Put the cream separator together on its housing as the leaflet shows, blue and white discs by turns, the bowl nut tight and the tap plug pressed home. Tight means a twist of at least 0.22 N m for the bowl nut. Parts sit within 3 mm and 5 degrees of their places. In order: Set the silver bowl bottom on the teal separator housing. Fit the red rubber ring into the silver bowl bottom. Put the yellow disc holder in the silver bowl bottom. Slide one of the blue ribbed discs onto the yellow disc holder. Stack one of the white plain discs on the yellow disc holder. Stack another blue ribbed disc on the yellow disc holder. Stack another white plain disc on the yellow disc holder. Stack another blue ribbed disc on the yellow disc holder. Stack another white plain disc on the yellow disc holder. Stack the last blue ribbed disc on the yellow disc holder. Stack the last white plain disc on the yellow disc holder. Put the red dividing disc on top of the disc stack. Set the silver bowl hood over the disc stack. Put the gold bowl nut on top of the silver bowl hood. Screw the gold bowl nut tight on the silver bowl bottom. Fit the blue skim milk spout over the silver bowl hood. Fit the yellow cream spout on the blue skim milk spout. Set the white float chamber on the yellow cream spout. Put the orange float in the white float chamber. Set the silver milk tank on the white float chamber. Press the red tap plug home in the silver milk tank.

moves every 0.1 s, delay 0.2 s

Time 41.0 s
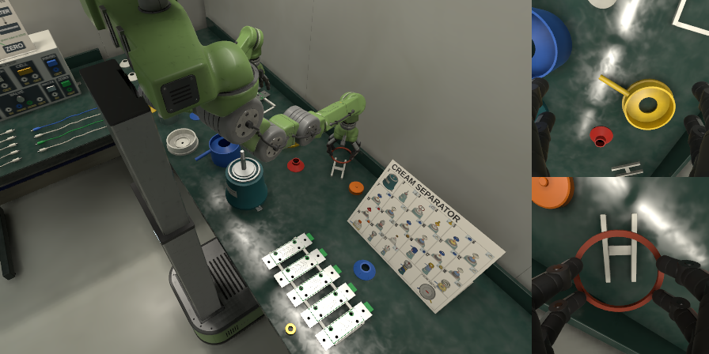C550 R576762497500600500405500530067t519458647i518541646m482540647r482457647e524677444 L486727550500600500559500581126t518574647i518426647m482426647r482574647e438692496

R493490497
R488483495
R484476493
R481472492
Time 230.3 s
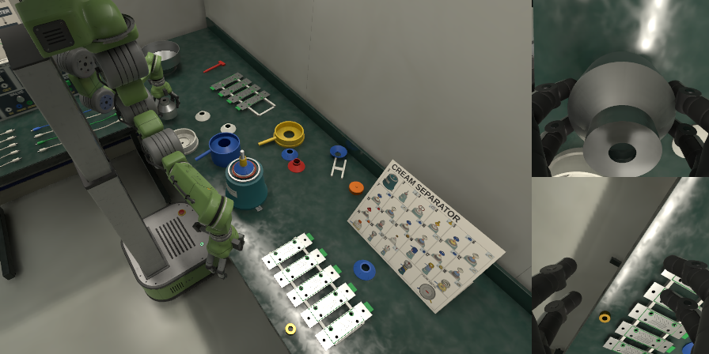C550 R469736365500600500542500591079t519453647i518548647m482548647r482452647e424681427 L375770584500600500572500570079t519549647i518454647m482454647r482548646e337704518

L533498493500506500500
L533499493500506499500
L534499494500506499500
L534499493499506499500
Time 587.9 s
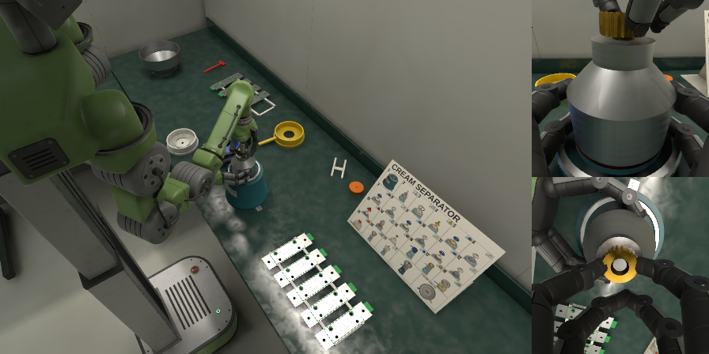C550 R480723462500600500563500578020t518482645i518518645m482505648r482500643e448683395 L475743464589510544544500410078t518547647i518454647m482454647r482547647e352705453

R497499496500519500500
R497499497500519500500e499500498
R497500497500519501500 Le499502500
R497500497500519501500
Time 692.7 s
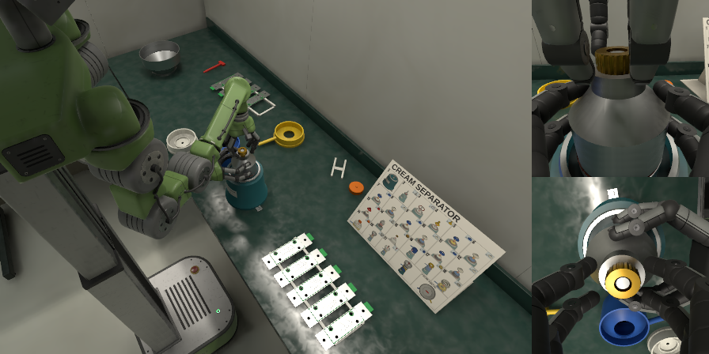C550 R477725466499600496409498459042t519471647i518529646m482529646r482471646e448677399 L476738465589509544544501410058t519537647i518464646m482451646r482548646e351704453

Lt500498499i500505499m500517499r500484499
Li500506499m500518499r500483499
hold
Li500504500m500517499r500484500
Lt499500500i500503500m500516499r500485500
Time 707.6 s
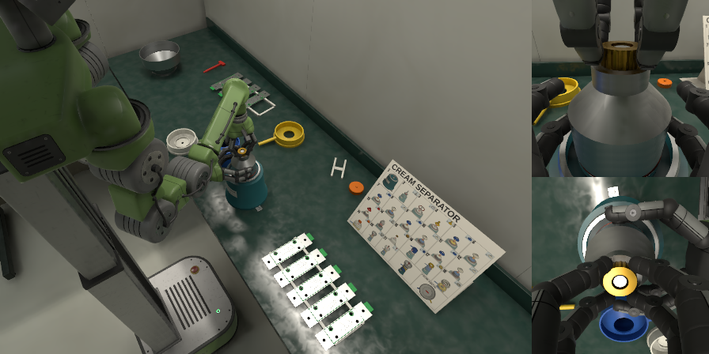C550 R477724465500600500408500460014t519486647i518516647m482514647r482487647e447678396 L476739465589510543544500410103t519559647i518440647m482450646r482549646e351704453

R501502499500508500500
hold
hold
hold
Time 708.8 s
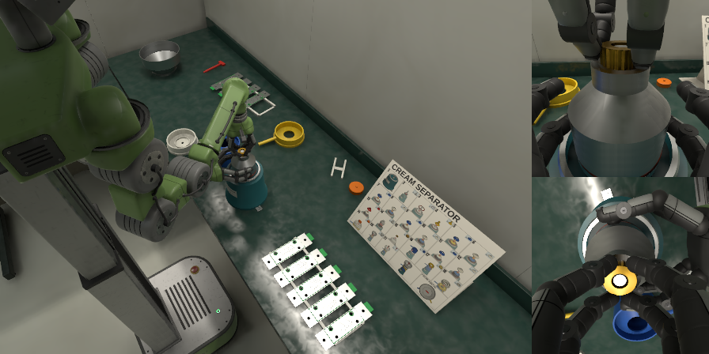C550 R477723465500600499404500474007t521490647i518513648m482508647r482491647e447679397 L476739464590510543543500410103t519559647i518440647m482450647r482549646e350704452

hold
Rt497502499
hold
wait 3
R501504499501502501500t499505499
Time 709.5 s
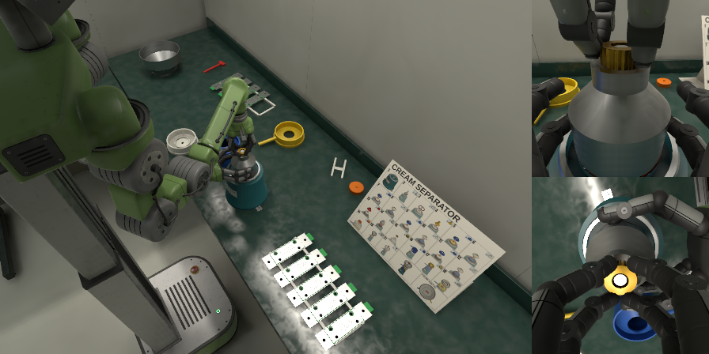C550 R477723465500600499404500474009t519490647i518514648m482508647r482492647e447679397 L476739464590510543543500410103t519559647i518440647m482450647r482549646e350704452

Rt499506499i500493498
Ri500491498
R500504498t499506498i500490497
R500504498501504500500t499505498i500489497
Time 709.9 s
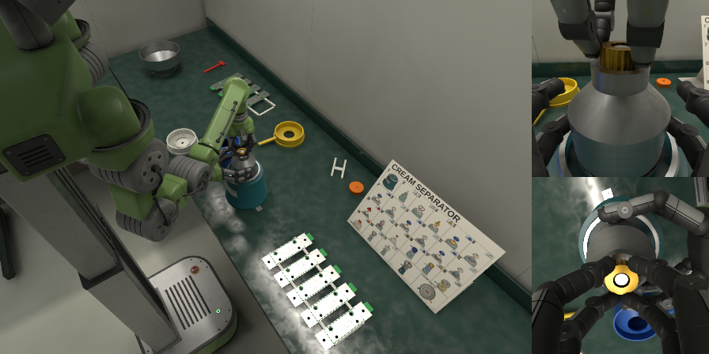C550 R477723465500600499403500474010t519489648i518515648m482508647r482492647e447679397 L476739464590510543543500410103t519559647i518440647m482450647r482549646e350704452

R500504498501508500500i500489497
R501504498501512500500
R501504498501513501500e500501498
R501504499501512501500
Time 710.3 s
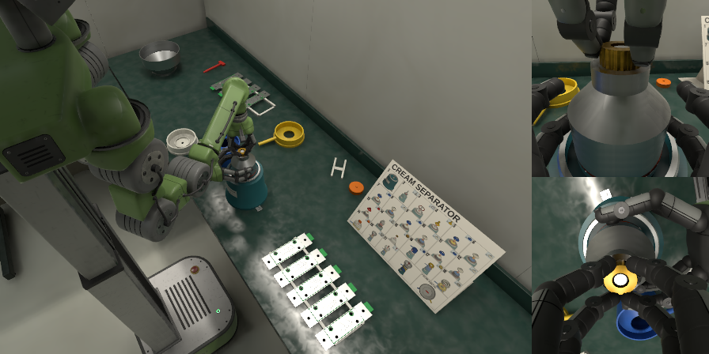C550 R477723465500600500402500479008t519489647i518513647m482508647r482492647e447679397 L476739464590510543543500410103t519559647i518440647m482450647r482549646e350704452

R501504499501508500500t498502500i500491498m500501500
Rt498501501
hold
Rt499500501i500495499
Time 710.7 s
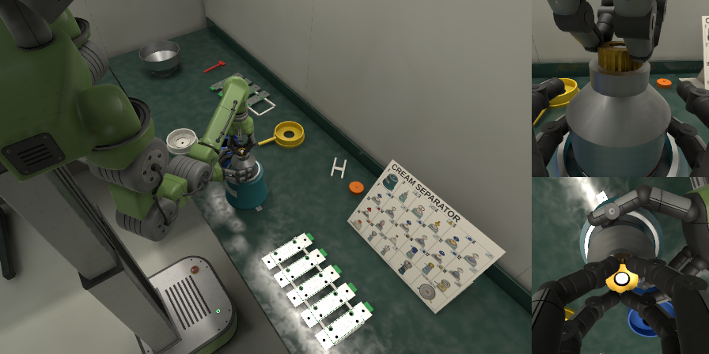C550 R477722465500600500400500491003t519493646i518511647m482508647r482492647e447678397 L476739464590510543543500410103t519559647i518440647m482450647r482549646e351703452

Ri500499500
Ri500501500
Rt500501500i500501501
hold
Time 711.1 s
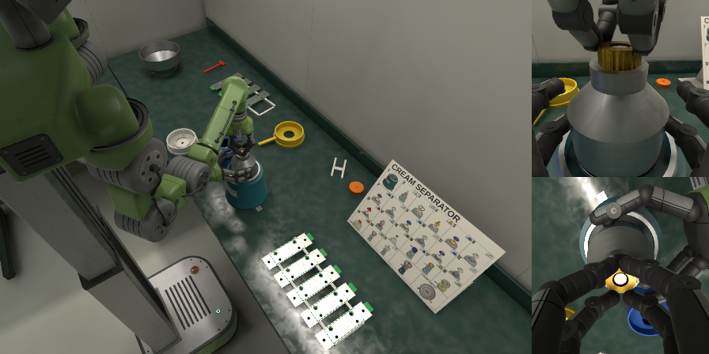C550 R477722465500600500400500491000t518492647i518507646m482510647r482491647e447678397 L476739464590510543543500410103t519559647i518440647m482449647r482549646e351703452

Rm500498500
Ri500499500
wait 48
R500504500t500495500i500503500m500503500r500496500 Le500507501
R500499499t500489500i500509500m500509500r500490500
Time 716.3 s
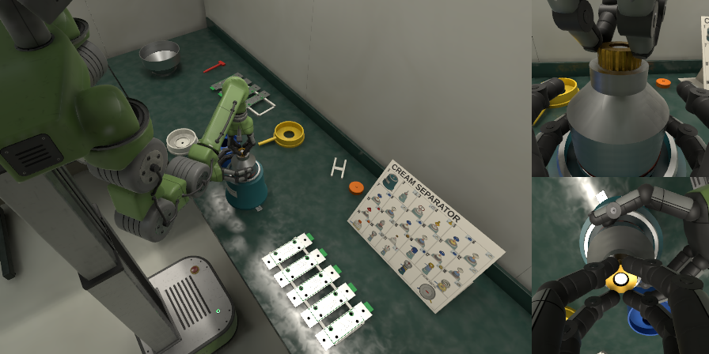C550 R477722465500600501400500491002t518492646i518509647m482510647r482492647e447678397 L476739464590510543543500410103t519559647i518440647m482449647r482549646e351703452

R500492500t500485501i500514500m500514500r500485500
R501484500t500483500i500518500m500517500r500482500
R501482499t500483500i500518500m500518500r500482500
R500484498t500486500i500516500m500516500r500484500
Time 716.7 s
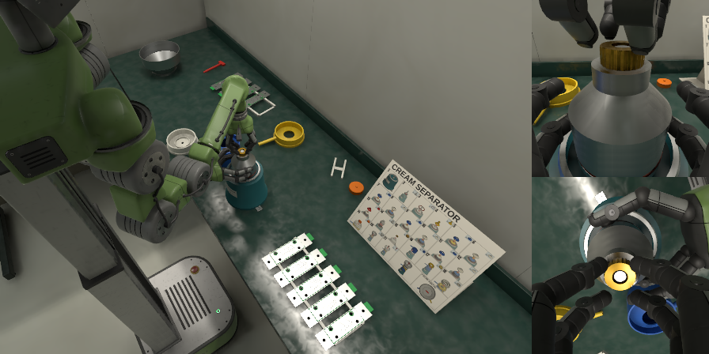C550 R477720465500600500400500492025t518479647i518519647m482519647r482480647e447678397 L476739465590510543543500410103t519559647i518440647m482451646r482549646e350705453

R500490498
Rt500496500
hold
hold
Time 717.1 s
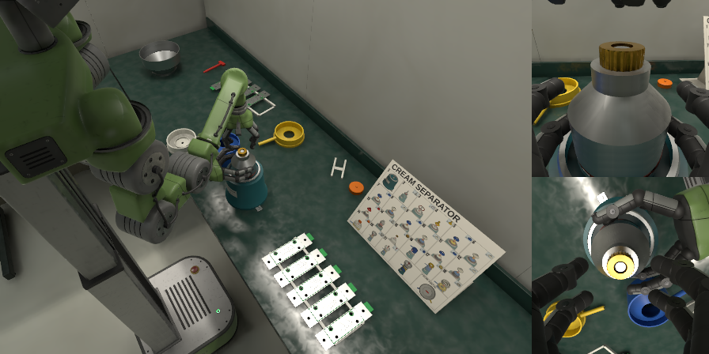C550 R477714465500600500400500492058t518463647i518537647m482537647r482463647e448675397 L476739465589510544544500410103t519559647i518440647m482450646r482549646e350705453

hold
hold
hold
R500501499
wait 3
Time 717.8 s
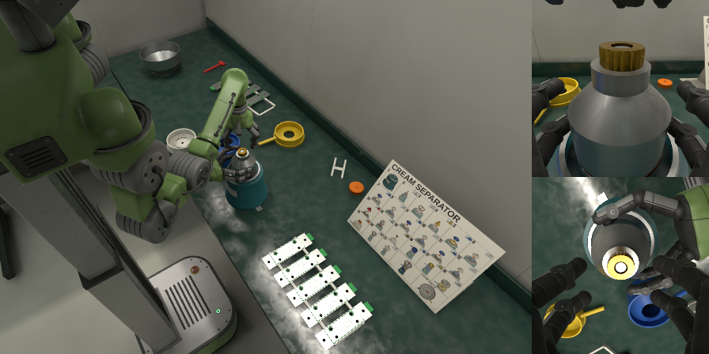C550 R477715465500600500400500493060t518462647i518538647m482538647r482462647e448675397 L476739465589510544544500410103t519559647i518440647m482450646r482549646e350705453

Lt500502500i500498500m500503501r500497501
Lt500514497i500487497m500488500r500513500
Lt500528491i500471491m500467494r500534494
Lt500533484i500464484m500458487r500545485
Lt500526484i500471484m500461482r500539482
hold
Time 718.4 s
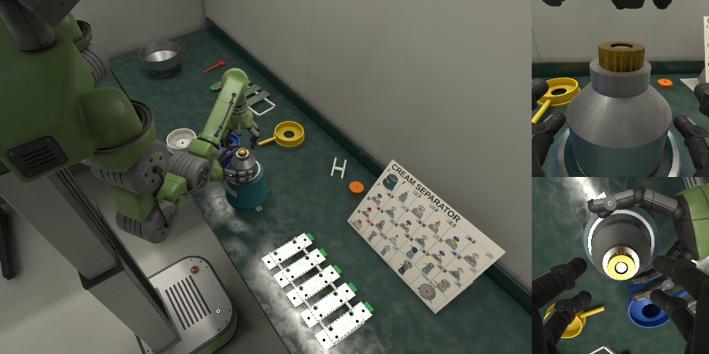C550 R477715465500600500400500493060t518462647i518538647m482538647r482462647e448675397 L477739465589510544544500410126t519581641i518420642m482428645r482572645e351705453

Li500493495
Lt500504495
Lt500502497
Lt500500499i500501500m500501500r500499500
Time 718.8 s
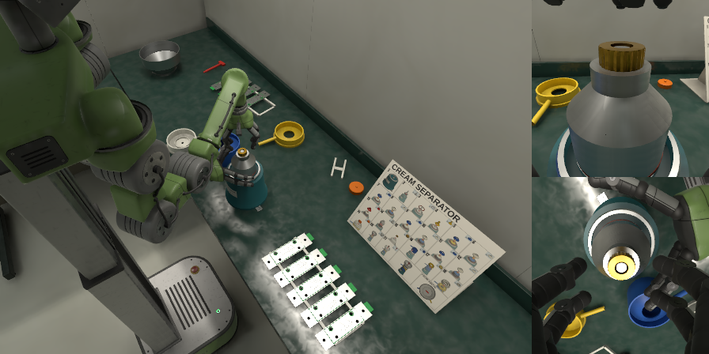C550 R477715465500600500400500493060t518462647i518538647m482538647r482462647e448675397 L477739465589510544544500410126t519600628i518399629m482399629r482602629e351705453

R503500496500501500500 L494499497t500495505i500506504m500506504r500494504
R509499490500504500500e502496494 L486498493t500494506i500506504m500506504r500494504
R518499481500507500500 L477497487t500494505i500506503m500506503r500494503
R526500473500511500500 L469497483t500495504i500505503m500505503r500495503
R532502466500513500500 L465498482t500498501i500501500m500501500r500499500
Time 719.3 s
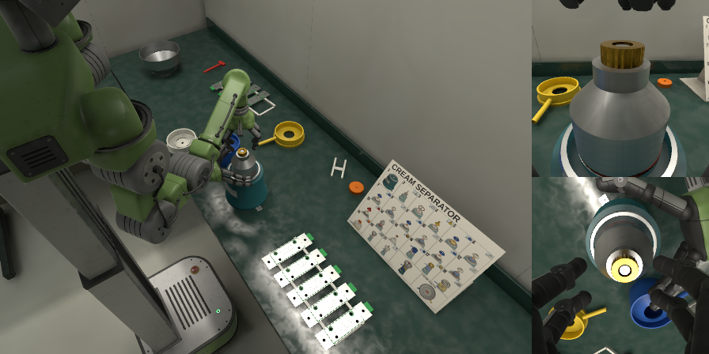C550 R479715463500600500400500495060t518462647i518538647m482538647r482462647e448674396 L474738464589510544544500410126t519596632i518403632m482403632r482597632e349704454

R536501462500514500500 L464496484t500494504i500507504m500506504r500493504
R538502461499515500500 L467495489499498500500t500499501i500502501m500502501r500498501
R539503462499515500500 L471495495496496500500t500497502i500506504m500506504r500494504
R539504463499515500500 L478495499492492501500t500502499i500499499m500499499r500501499
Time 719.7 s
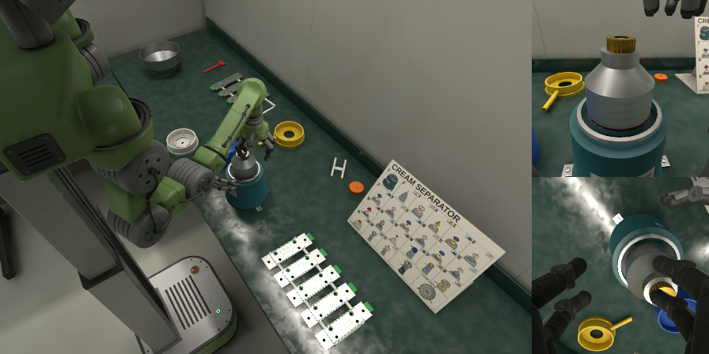C550 R492715451499600501401499512060t518462647i518538647m482538647r482462647e450675389 L461737457589510544544500410126t519591635i518408635m482408635r482592635e346699467

R539503463499515499500 L483495502489489502500
R538501462499515499500 L487496503487487503500
R538500461500515499500e513497491 L487497505486487503500
R536500462500514499500 L487497506486486502500i500499500r500501500e501503500
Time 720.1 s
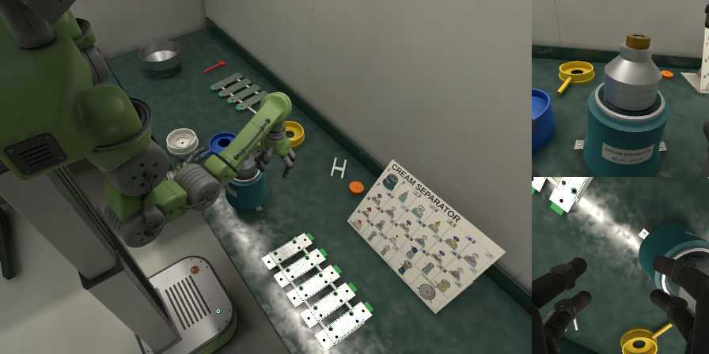C550 R508717436499600500406499533060t518462647i518538647m482538647r482462647e455676385 L451735457585517550552491415126t519590636i518411636m482410636r482590636e350697478

R533500466499513499500 L487497508486486502500
R526501473499511500500 L487497508486487503500
R519499481500508499500 L487495509486487503500
R510501489500504499500 L488496510486487503500
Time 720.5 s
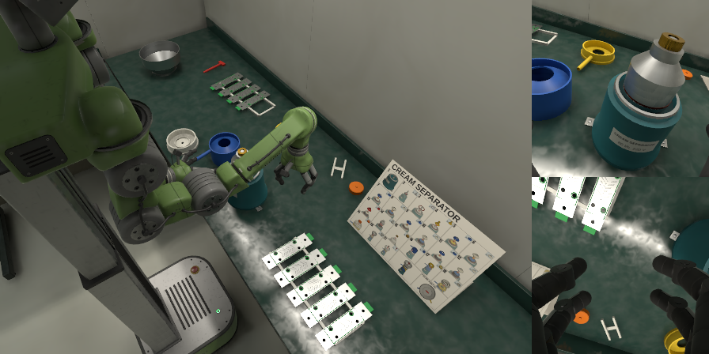C550 R523718420499600500415499552060t518462647i518538647m482538647r482462647e461676381 L445735460574531560567478429126t519591636i518409635m482409635r482591635e351697479

R503500495 L489496511486487502500
L490496511487487502500
L490497512487487503500
L492498512486487503500
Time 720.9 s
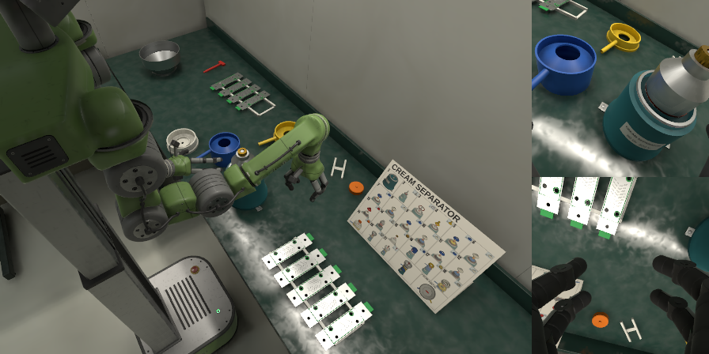C550 R529718415499600500419499558060t518462647i518538647m482538647r482462647e464676380 L440734464561546564579468448126t519591636i518409635m482409635r482591635e347696477

L495498512486487502500
L496498512487487501500
L496498512487486501500
L497499512487486501500
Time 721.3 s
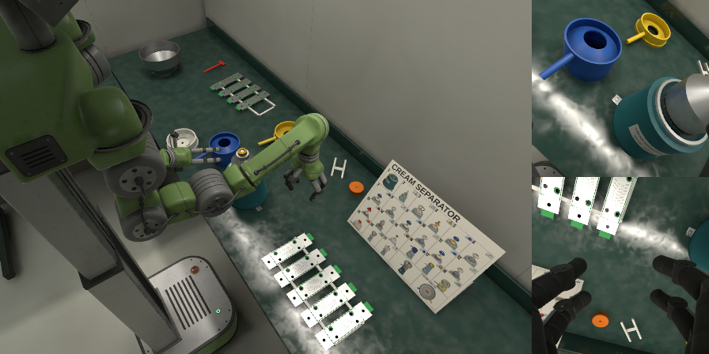C550 R529717415500600500419500558060t518462647i518538647m482538647r482462647e464676380 L437733469547561564588463471126t519591636i518409635m482409635r482591635e341695469

L498499513487487501500
L498499513488487502500
L498499514488486502500
L499500514487486502500
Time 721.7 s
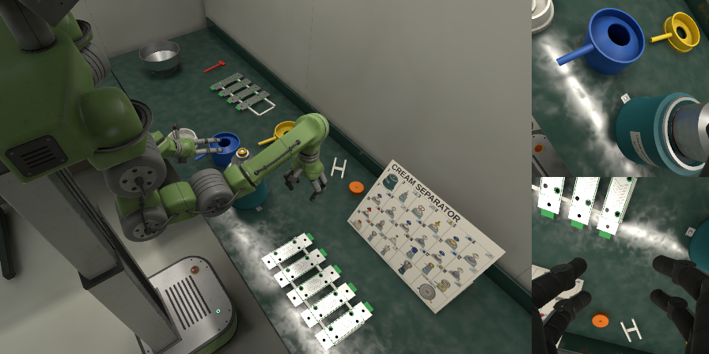C550 R529718415500600500419500558060t518462647i518538647m482538647r482462647e464676380 L435734474534574559592461496126t519591636i518409635m482409635r482591635e340697456

L500501515487486501500
L501501515487486501500
L500501515487486501500
L501500514488486501500
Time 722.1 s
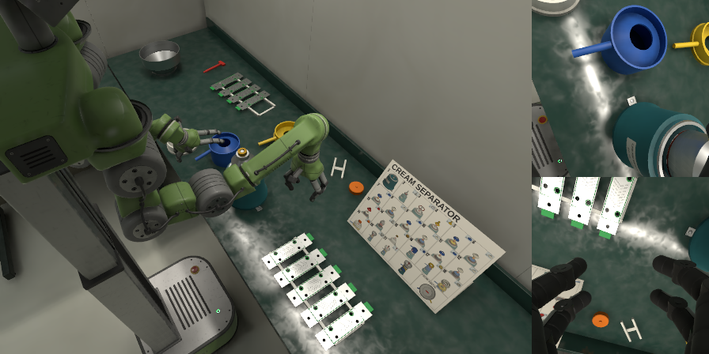C550 R529717415500600500419500558060t518462647i518538647m482538647r482462647e464676380 L435734480521584549591464521126t519591636i518409635m482409635r482591635e347700444

L502499514488486501500
L502500514487486502500
L502501515487486502500
L502501515488486501500
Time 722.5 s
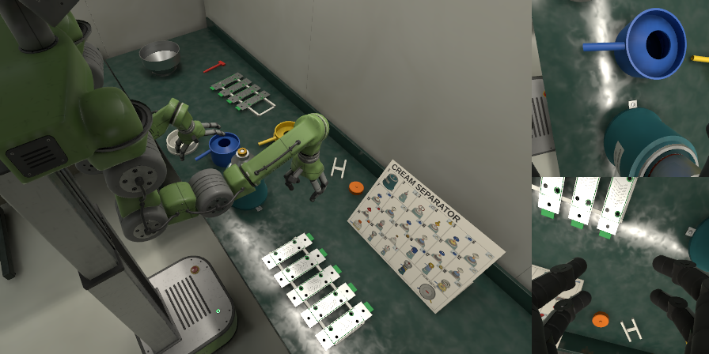C550 R529718415500600500419500558060t518462647i518538647m482538647r482462647e464676380 L435735486512592536585472545126t519591636i518409635m482409635r482591635e359702440

L502502514488486501500
L502502514487486501500
L502503514487486501500
L503503513488486501500
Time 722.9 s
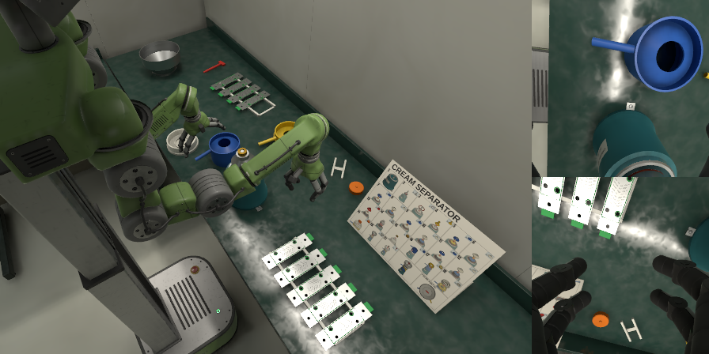C550 R529718415500600500419500558060t518462647i518538647m482538647r482462647e464676380 L436736492504598520574484565126t519591636i518409635m482409635r482591635e372702442

L504503513490486501500e519491515
L504503513493484501500
L504504513497482500500e510495510
L504505512500481500500
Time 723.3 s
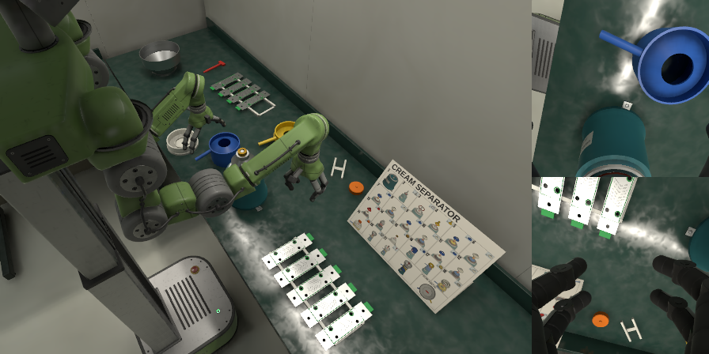C550 R529718415500600500419500558060t518462647i518538647m482538647r482462647e464676380 L438737497500600503559498581126t519591636i518409635m482409635r482591635e382699449

L505504512501481500500
L506505511501482500500
L506506511501482499500
L506506511501481499500
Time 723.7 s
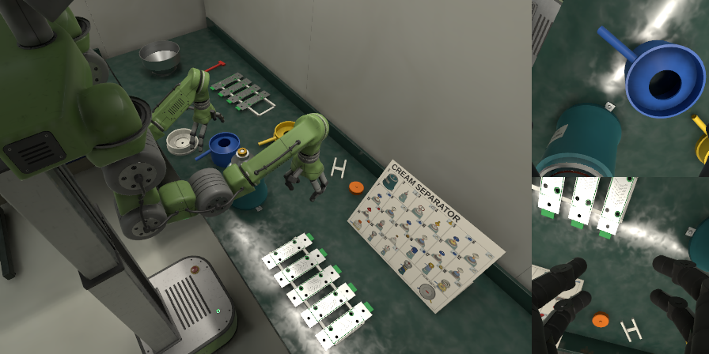C550 R529718415500600500419500558060t518462647i518538647m482538647r482462647e463675380 L440739503499600500536500593126t519591636i518409635m482409635r482591635e386699453

L507506510500481500500
L508506510500481500500
L509505510500481500500
L509505510501481499500
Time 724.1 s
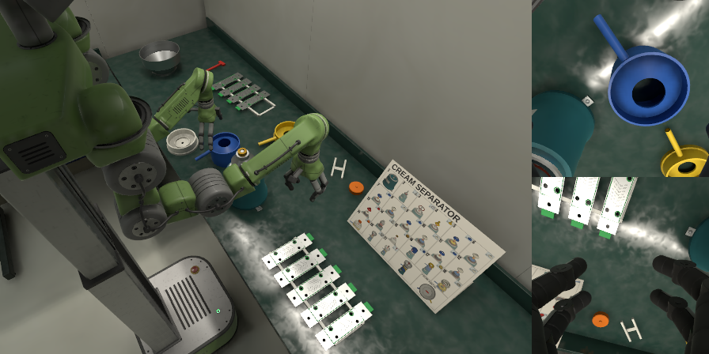C550 R529718415500600500419500558060t518462647i518538647m482538647r482462647e463675380 L443742507500600500509500600126t519591636i518409635m482409635r482591635e389700456

L509506511501482499500
L508506511500482500500
L508506510500481500500
L508506509500482500500
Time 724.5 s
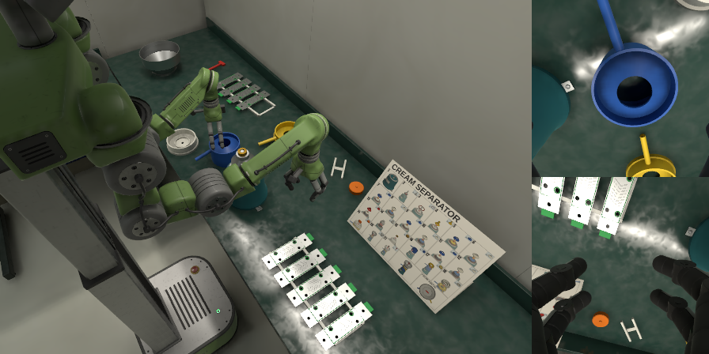C550 R529718415500600500419500558060t518462647i518538647m482538647r482462647e463675380 L447745512500600500482500598126t519591636i518409635m482409635r482591635e393701460

L507506508501484499500
L506504507501487499500
L504502505501491500500
L502501502500495500500
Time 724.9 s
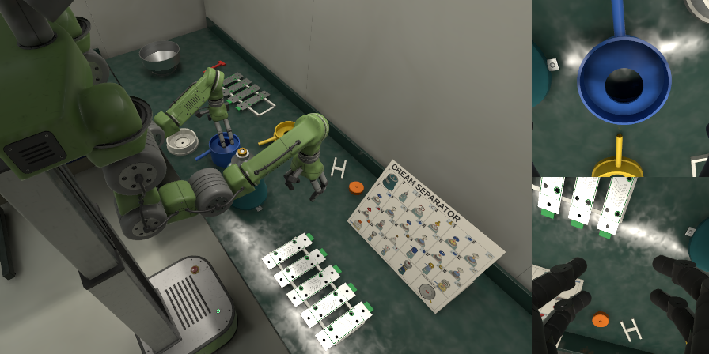C550 R529718415500600500419500558060t518462647i518538647m482538647r482462647e463675380 L451748516499600500457500591126t519591636i518409635m482409635r482591635e396701464

hold
hold
hold
L499499500
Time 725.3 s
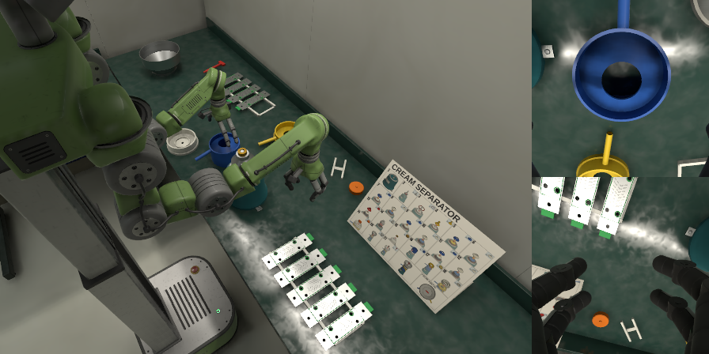C550 R529718415500600500419500558060t518462647i518538647m482538647r482462647e463675380 L452749518499600500449500586126t519591636i518409635m482409635r482591635e398701465

hold
R498499500 L499499501
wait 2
R499499499 L499500499t500499501i500501501r500499501e501506501
L498506499t500495504i500505504m500504504r500495504
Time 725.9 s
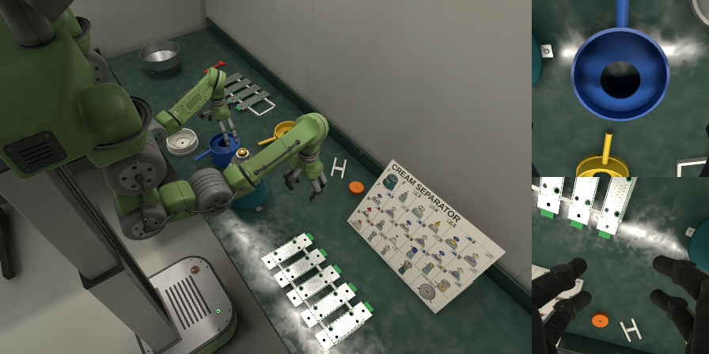C550 R529717416500600500419500558060t518462647i518538647m482538647r482462647e463675380 L452749518500600500450500586126t519591636i518409635m482409635r482591635e398701465

L498512499
R500498499500501500500 L499517499t500499501i500502501m500502502r500498501
L500520499t500499500i500502501m500503501r500498501
L500521499m500502501
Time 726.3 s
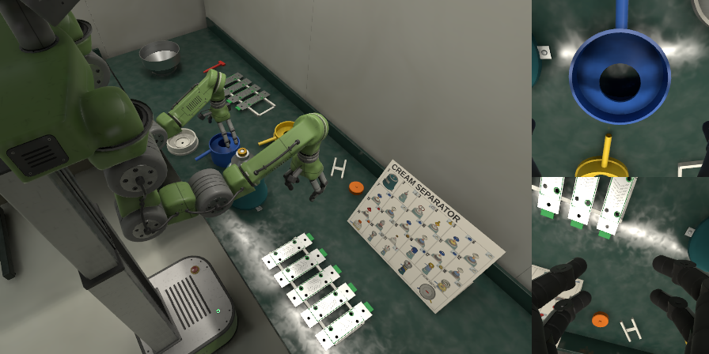C550 R529717415500600500419500558060t518462647i518538647m482538647r482462647e463676380 L452751518500600500450500586126t519587639i518412638m482411638r482588638e397703465

L499520499
L499521499
L499520499
L499518499
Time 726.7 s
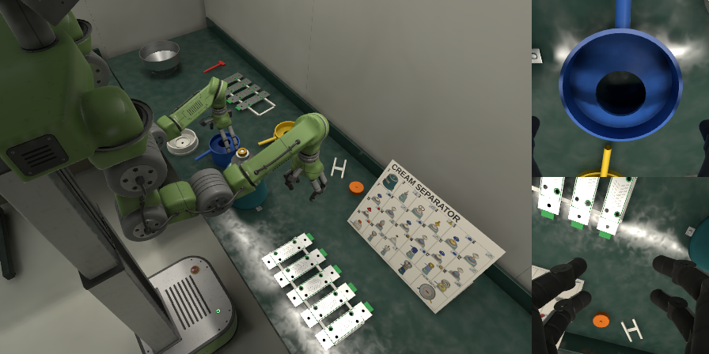C550 R529717415499600500419500559060t518462647i518538647m482538647r482462647e464676380 L452760518499600500450500586126t519586639i518414639m482414639r482586639e397705464

L499514499
L499508499
hold
hold
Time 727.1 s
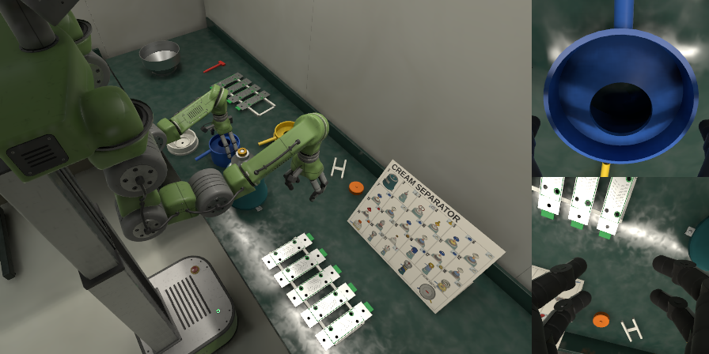C550 R529717415499600500419500559060t518462647i518538647m482538647r482462647e464676380 L452768518499600500450500586126t519586639i518414639m482414639r482586639e397706464

hold
Lt500496503i500505504m500506504r500495504
Lt500490507i500511507m500512507r500489507
Lt500490507i500512507m500513507r500488507
Lt500490504i500514504m500512504r500486504
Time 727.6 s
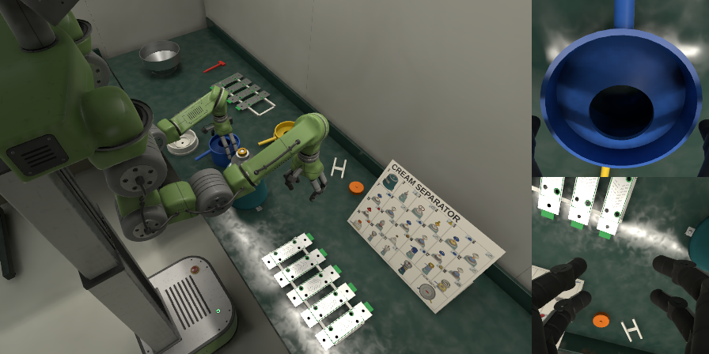C550 R529717415499600500419500559060t518462647i518538647m482538647r482462647e464676380 L452769518500600500450500586126t519585640i518415640m482415640r482585640e396706464

Lt500491502i500513502m500511502r500487502
Lt500493500i500503500m500503500r500498500
Lt500502499i500506502m500505502r500493503
Lt500497501i500519505m500518505r500481505
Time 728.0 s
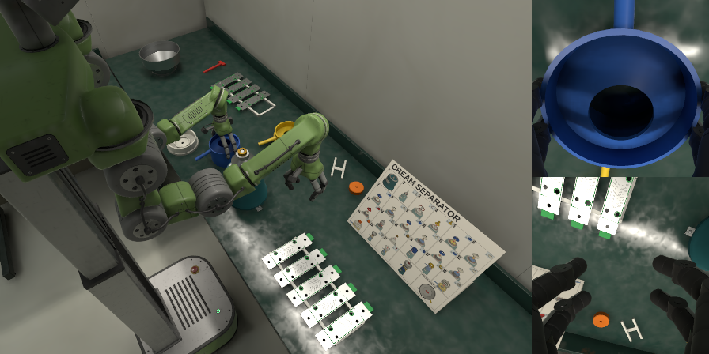C550 R529717415499600500419500559060t518462647i518538647m482538647r482462647e464676380 L452769518500600500450500586126t519572646i518429646m482429646r482572646e396706464

Lt500488504i500531506m500530506r500469506
Lt500484505i500532505m500532505r500465506
Lm500530504r500464505
Lr500465505
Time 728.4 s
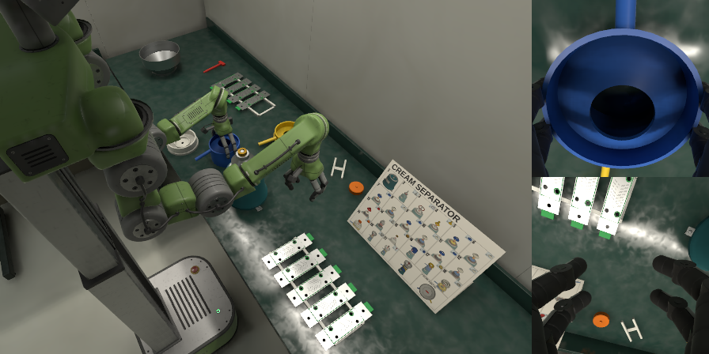C550 R529717415499600500419500559060t518462647i518538647m482538647r482462647e464676380 L452769518500600500450500586125t519572646i518432647m482432647r482571646e396706464

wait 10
L499493499
L499487499
L499483499
L499481500
L499481500
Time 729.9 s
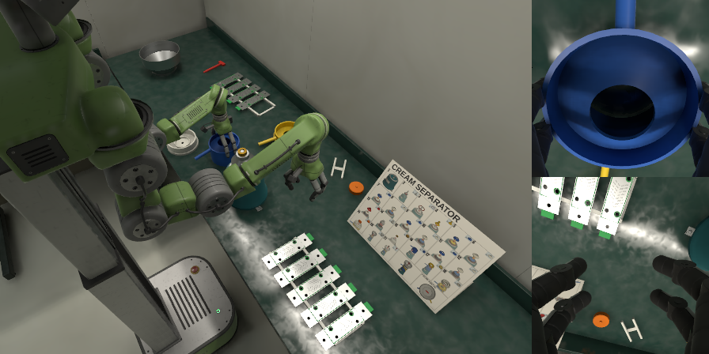C550 R529717415499600500419500559060t518462647i518538647m482538647r482462647e464676380 L452766518500600500450500586125t519573646i518432647m482432647r482571646e396706464

L500484499
L500491499
Lt499483504i500530504m500528504
L499499499
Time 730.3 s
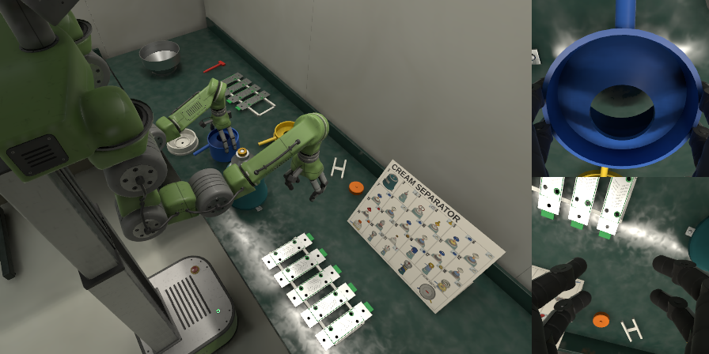C550 R529717415499600500419500559060t518462647i518538647m482538647r482462647e464676380 L452760518500600500450500586125t519573646i518432647m482432647r482571646e396705464

hold
hold
hold
R499501492500501500500 L501490499500502500500
R499503485500503500500 L505481499500504500500
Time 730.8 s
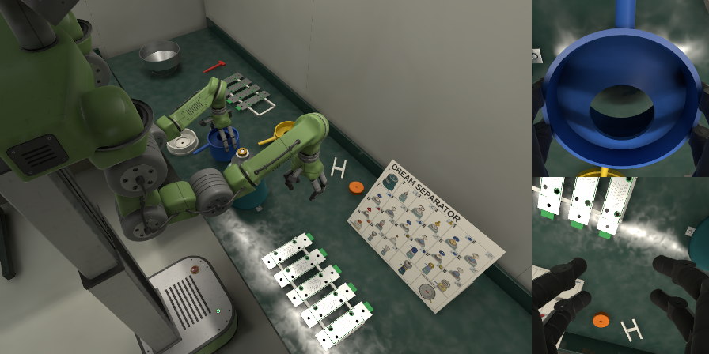C550 R529717415499600500419500559060t518462647i518538647m482538647r482462647e464676380 L452759518500600500450500586125t518572646i518432647m482432647r482571646e397705464

R499504479500505500500 L509469500500506500500
R500504477500505500500 L511462499500507500500
R500504477500505500500 L513457499500508500500
R499504478500505500500 L514457499500509500500
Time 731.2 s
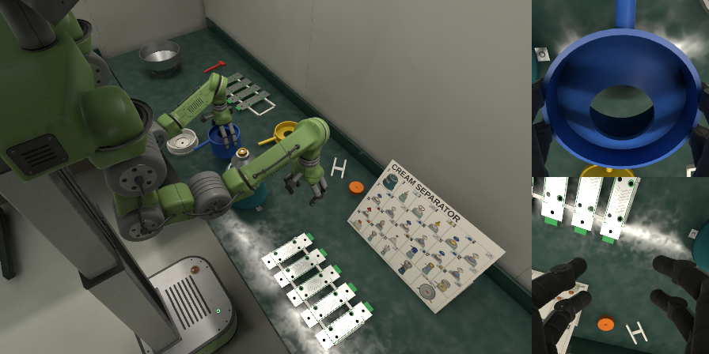C550 R529718411499600500421500562060t518462647i518538647m482538647r482462647e462677378 L454752518500600500454500589125t518572646i518432647m482432647r482571646e398703465

R499504478500506500500 L515456499500509500500
R499504478499506500500 L516455497500509500500e516469508
R500503478499505500500 L518456493500510500500e515463505
R500504477500505500500 L520459489500511500500e514462502
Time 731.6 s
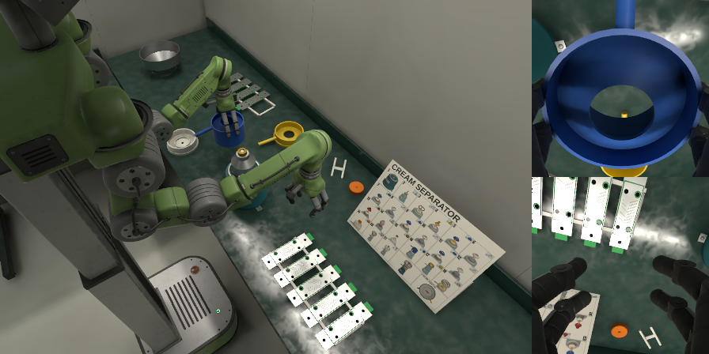C550 R529720402499600501426499568060t518462647i518538647m482538647r482462647e460678374 L459735517500600500465500594125t518572646i518432647m482432647r482571646e404697469

R499505477500505500500 L520467485499514500500
R499503477500505499500 L521471484500516500500e512469498
R499503477500505499500 L521477482500517500500e511470496
R498503477500506500500 L522480479500516500500
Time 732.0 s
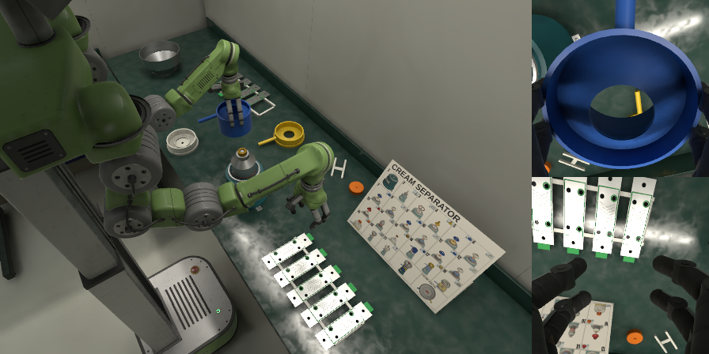C550 R529722393499600500432499573060t518462647i518538647m482538647r482462647e458679371 L468719514500600500481500598125t518572646i518432647m482432647r482571646e410683470

R498503477499506500500 L522480478500516500500e512475495
R499504477499505500500 L523479478500516499500e512472494
R500504477500505500500 L520481478500516499500
R500504478500505500500 L517483478500516499500
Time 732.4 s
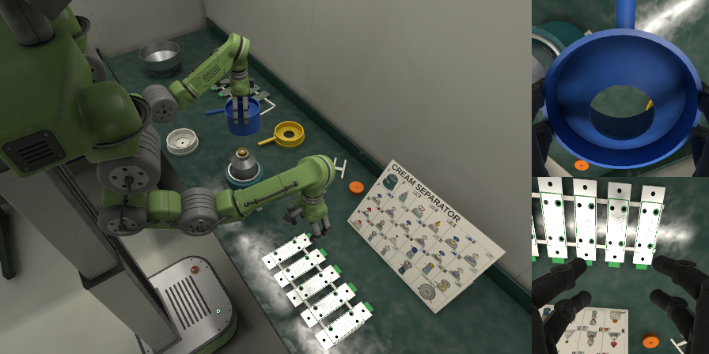C550 R529724383500600500438500578060t518462647i518538647m482538647r482462647e456680369 L477710506499600500505500600124t518572646i518432647m482432647r482571646e414672468

R499503478500505500500 L511487479500513500500
R498503477499505500500 L506489480500510500500
R498503477499506500500 L501492481500507500500
R498503478500506499500 L498494480500505500500
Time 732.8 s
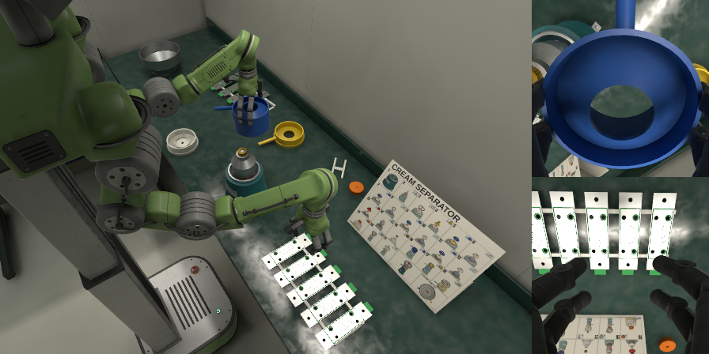C550 R530726374500600501444499583060t518462647i518538647m482538647r482462647e455681366 L485704497500600501527499596124t518572646i518432647m482432647r482571646e418664465

R499503478500505499500 L496497480499504500500
R499504477500505500500 L496498480499503500500
R500503477499505500500 L494499480500503500500
R499503479499505500500 L493499480500503500500
